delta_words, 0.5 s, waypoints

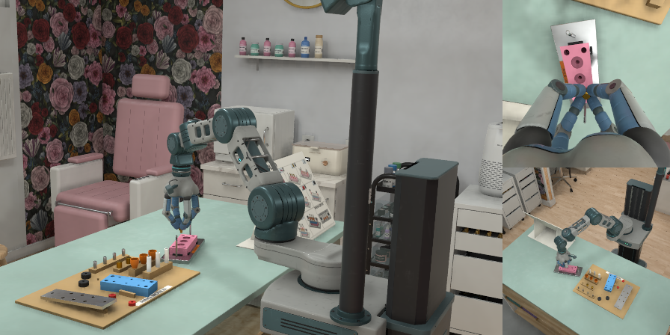R -208 583 1945, 0 100 0, -49 0 87, 10, tips 0 -14 157, 14 0 157, 0 15 158, -15 0 157. Base. Camera 1522, 1 20 98, 100 -3 0

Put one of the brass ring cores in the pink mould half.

R right 15 down 13 away 19 tipaway 0 close 10t500509495i486500493m500484491r514500493 B500500500
